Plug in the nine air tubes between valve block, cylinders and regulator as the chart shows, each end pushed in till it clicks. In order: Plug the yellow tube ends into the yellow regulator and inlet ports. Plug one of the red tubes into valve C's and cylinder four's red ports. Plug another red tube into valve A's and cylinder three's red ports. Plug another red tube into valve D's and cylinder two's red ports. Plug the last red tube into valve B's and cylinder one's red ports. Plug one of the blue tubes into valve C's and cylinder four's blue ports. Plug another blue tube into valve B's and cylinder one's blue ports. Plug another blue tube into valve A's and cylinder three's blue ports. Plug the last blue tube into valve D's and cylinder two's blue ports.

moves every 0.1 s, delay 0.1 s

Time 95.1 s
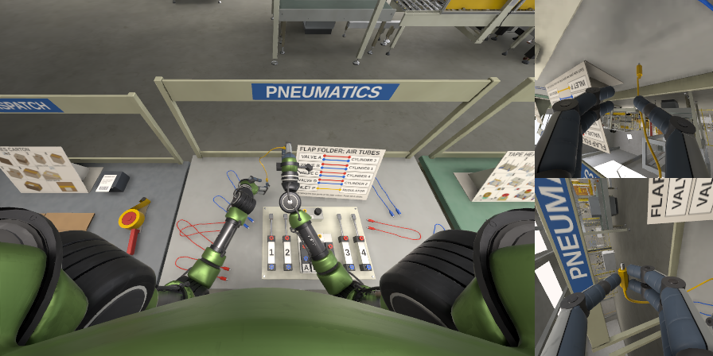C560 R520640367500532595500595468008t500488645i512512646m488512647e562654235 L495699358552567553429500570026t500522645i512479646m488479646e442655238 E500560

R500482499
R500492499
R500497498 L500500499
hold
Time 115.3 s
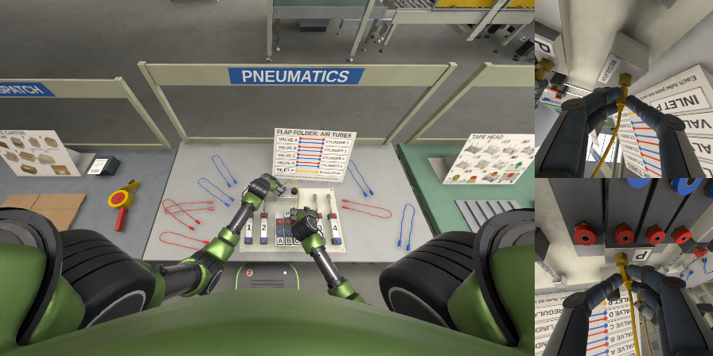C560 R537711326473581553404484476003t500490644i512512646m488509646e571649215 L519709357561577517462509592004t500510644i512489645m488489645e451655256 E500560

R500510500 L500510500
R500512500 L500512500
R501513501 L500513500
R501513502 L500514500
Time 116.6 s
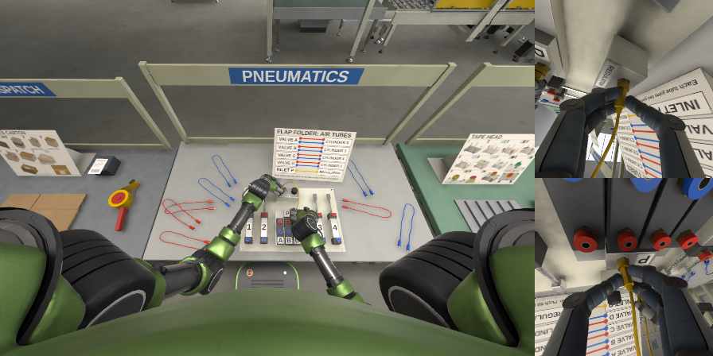C560 R537714327473580553404484476003t500491643i512513646m488509645e570649217 L519711359561577518462509592004t500509643i512487645m488488646e452654258 E500560

R500502499t500497500i500503500m500503500 L500502499t500503500i500498500m500498499
R502494495t500497500i500503500m500503499 L495496498t500504500i500497500m500497499
R506484487t500491501i500507500m500509500 L488487496t500509501i500493501m500494500
R512470478t500491501i500508500m500510500 L477475492501499500500t500509501i500492501m500493500
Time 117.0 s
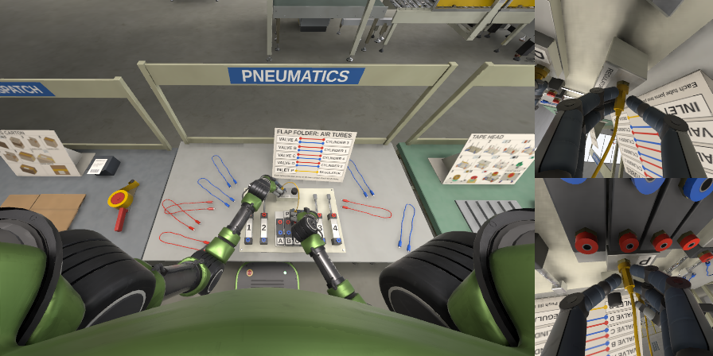C560 R537714325473581552404484476010t500488644i512517646m488514646e570649215 L518711357561578517462509592012t500513644i512484645m488483646e451654256 E500560

R518457469500501501500t500492501i500504500m500509500 L467464489502499500500t500507501i500495501m500494500
R528451481501505503500m500504500 L461453487505500503500t500504501i500499501m500497500
R539454506503510505500t500498501i500499501m500501501 L461443488508501507500i500500501m500500501
R547463535503512506500m500499501 L469435491510504512500t500502501
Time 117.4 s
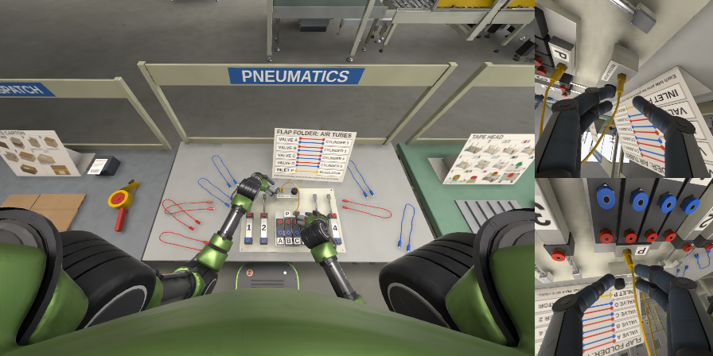C560 R544699318473580553404482479026t500479645i512522646m488523646e572644205 L507698354559578520461505592026t500521645i512479646m488477646e447655249 E500560

R550472553504509506500t500499501 L482430495511507515500m500502500
R550479563503504504500 L508436500509513519500
R550484567504498502500m500499500 L538448502506519522500
R550486568504493501500 L562463503501523524500
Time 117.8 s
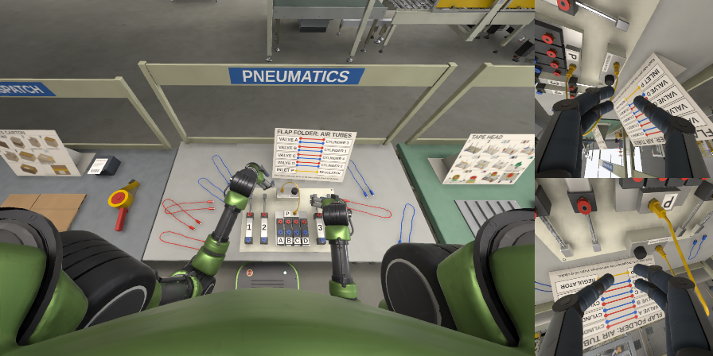C560 R562690336473576559404476487027t500478646i512522647m488522647e556649213 L503676353546585525472487595026t500522646i512479647m488479647e446655246 E500560

R550486568504490500500 L575475501497524526500
R550485567504488498500 L579484500494523527500
R548485565504487497500 L579489500492522527500
R543486558504488497500 L571492499491519524500
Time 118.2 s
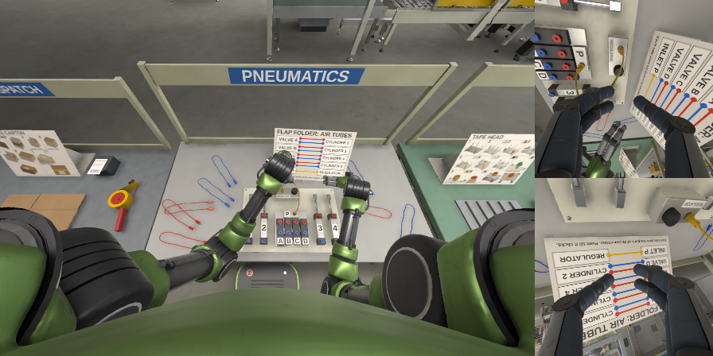C560 R578685360465573558406477474027t500478646i512522647m488521647e554655238 L528668353522597512504487599026t500522646i512479647m488479646e461652265 E500560

R535488549502491497500 L559493499491514520500
R524491533501494498500 L539495499493509513500
R511494517 L519496499
R502497504501499499500 L504498498499502502500
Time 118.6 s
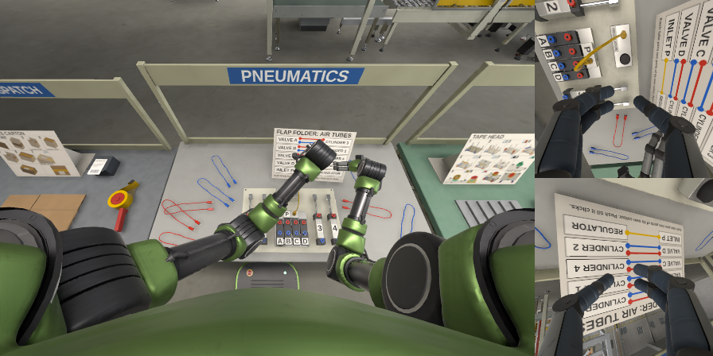C560 R590681376461573556409480463027t500478646i512522647m488521647e561654259 L546666352500600500522500598026t500522646i512479647m488479646e481641279 E500560

hold
L498499498
hold
hold
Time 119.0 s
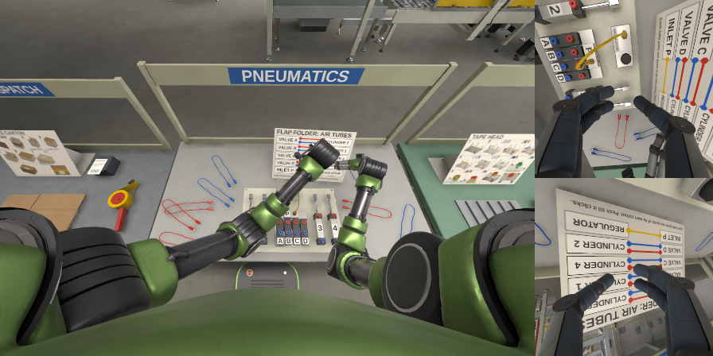C560 R590681377461573556409481462027t500478646i512522647m488521647e562654261 L547666353499600500523501597026t500522646i512479647m488479646e484639281 E500560

R500500500
R499500500 L499500500
hold
hold
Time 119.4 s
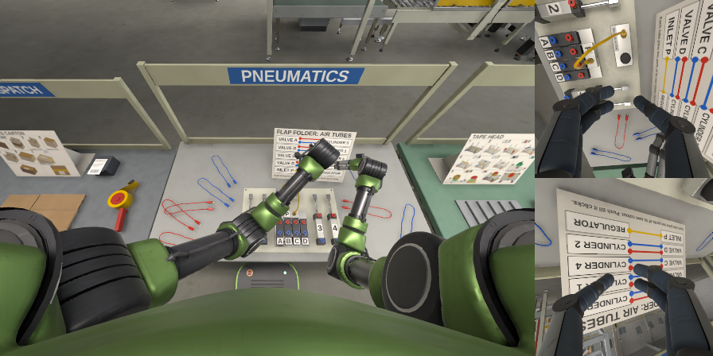C560 R590681377461573556409481462027t500478646i512522647m488521647e562654261 L547666353499600499523501597026t500522646i512479647m488479646e483639281 E500560

hold
R499499499
hold
B500499500
B498493500
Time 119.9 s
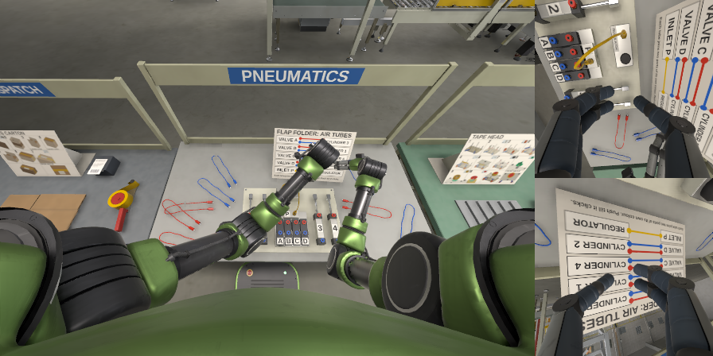C560 R590681377461573556409481462027t500478646i512522647m488521647e562654261 L547666353499600500523501597026t500522646i512479647m488479646e484639281 E500560

B495484500
B492473500
L504499497 B490462500
B487453500
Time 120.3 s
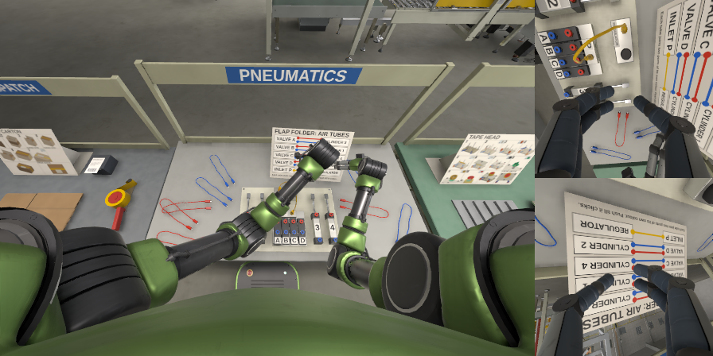C560 R592681377462573556409481462027t500478646i512522647m488521647e565654260 L548666352500600499523501597026t500522646i512479647m488479646e486639280 E500560

B485447499
B484444499
B484443500
B484444500
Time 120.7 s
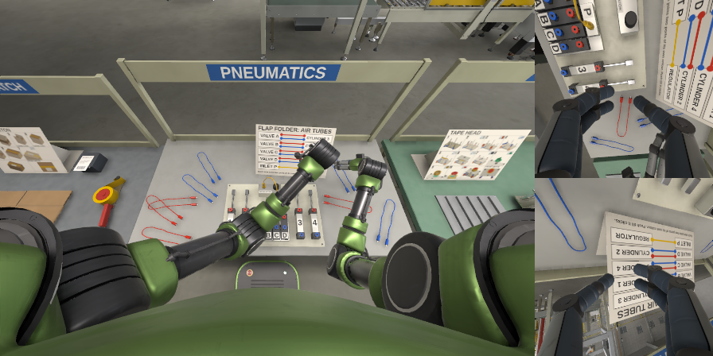C560 R590681377461573556409481462027t500478646i512522647m488521647e562654261 L547666353499600500523501597026t500522646i512479647m488479646e483639281 E500560

B485446500
B487452500
B489459500
B491468499
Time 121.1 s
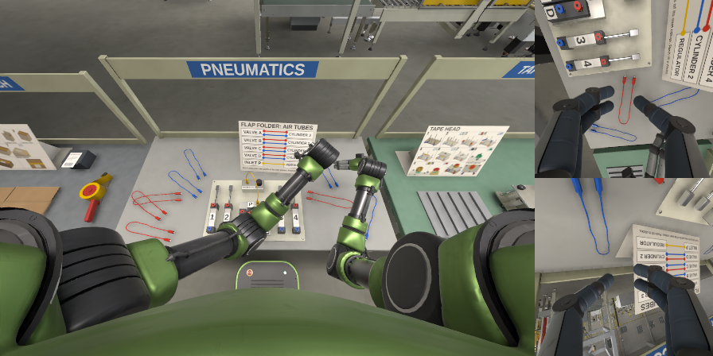C560 R590681378461573556409481462027t500478646i512522647m488521647e561654261 L547666353499600500523501597026t500522646i512479647m488479646e483639281 E500560

B494478499
B497490500
hold
hold
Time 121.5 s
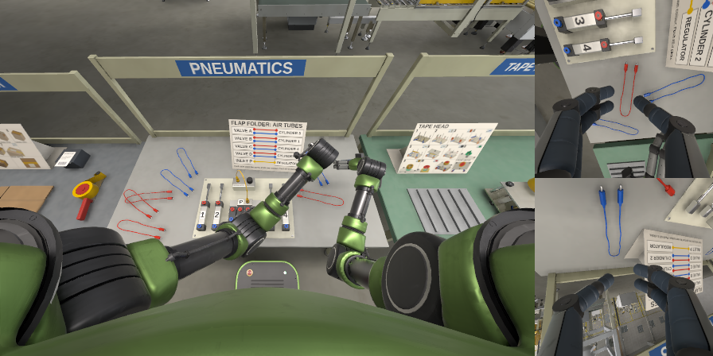C560 R589682378461573556410480462027t500478646i512522647m488521647e560654262 L546666353499600500523501597026t500522646i512479647m488479646e481640281 E500560

hold
hold
hold
hold
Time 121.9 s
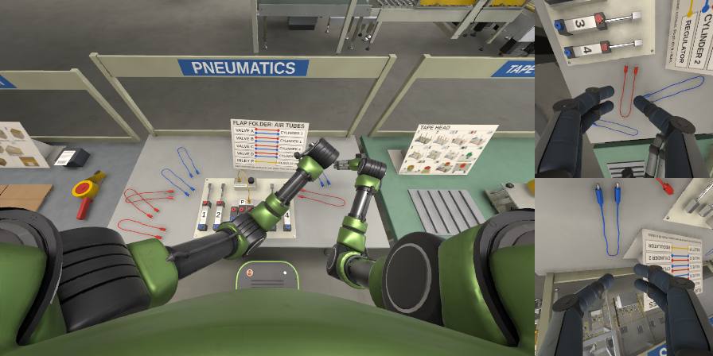C560 R591681377461573556409481462027t500478646i512522647m488521647e563654261 L547666353499600499523501597026t500522646i512479647m488479646e485639280 E500560

hold
hold
hold
hold
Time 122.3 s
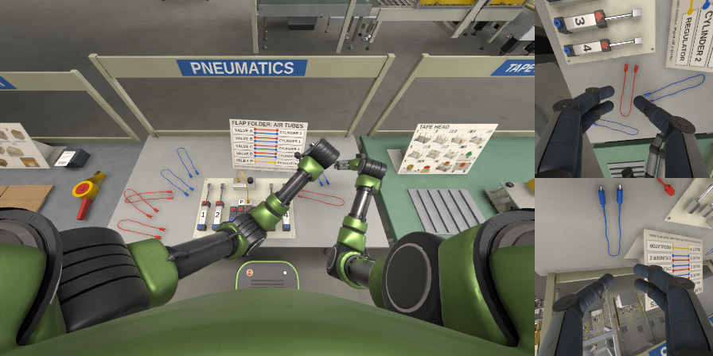C560 R590681377461573556409481462027t500478646i512522647m488521647e562654261 L547666353499600500523501597026t500522646i512479647m488479646e483639281 E500560

hold
R500501499 L500512499500500501500
R500503500 L500527500
R500505500 L499546500501499500500
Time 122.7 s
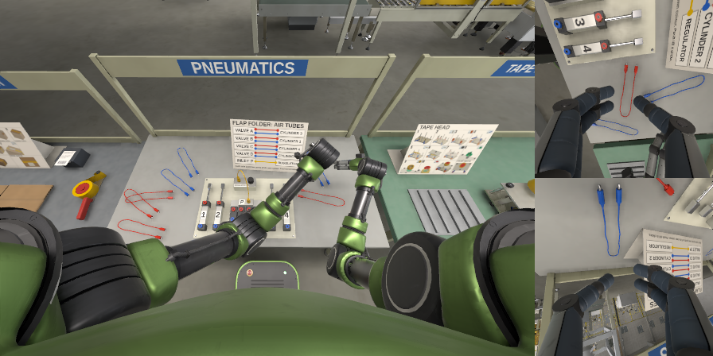C560 R590682377461573556409481462027t500478646i512522647m488521647e562654261 L547667353499600500523501597026t500522646i512479647m488479646e484639281 E500560

R500506501 L498559501502499499500
R500507501501500500500 L498568501503499497500
R500507501 L499572501504500496500
R501508500501499500500 L499573501502501497500
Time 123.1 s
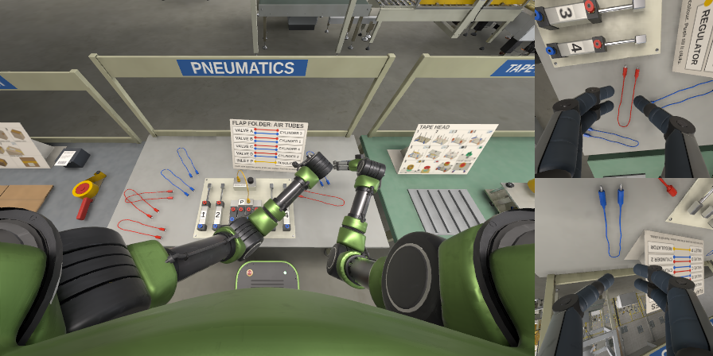C560 R591684378461573556409481462027t500478646i512522647m488521647e562654261 L547685354499600501522499598026t500522646i512479647m488479646e481642278 E500560

R501507500 L499571501500501499500
R501507500501500500500 L499560501498500500500
R500505501 L499546501498500501500
R500504500 L499527500
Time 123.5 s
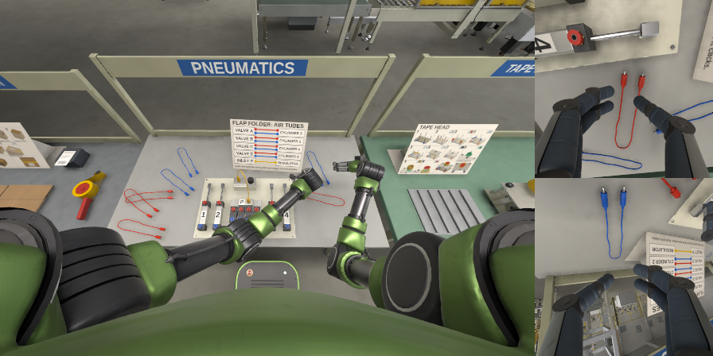C560 R591687378460572557410481461027t500478646i512522647m488521647e563654261 L547711354500600501522499597026t500522646i512479647m488479646e480642278 E500560

L499514499
hold
hold
L499500499
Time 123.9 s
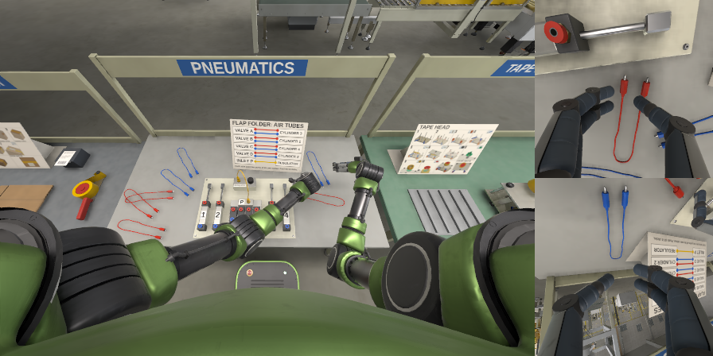C560 R591688379461572557410481462027t500478646i512522647m488521647e562654261 L547718355500600500522500597026t500522646i512479647m488479646e482640280 E500560

hold
hold
hold
hold
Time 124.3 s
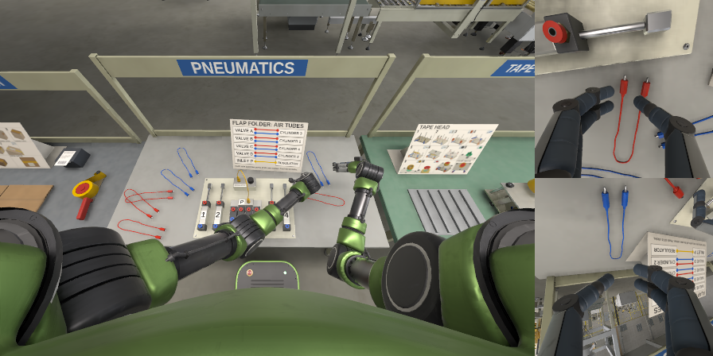C560 R592688379461572557410481462027t500478646i512522647m488521647e562654261 L547718355500600500522500597026t500522646i512479647m488479646e482640280 E500560

R498498499 L498498498
R497497498 L497498498
hold
hold
R499499499
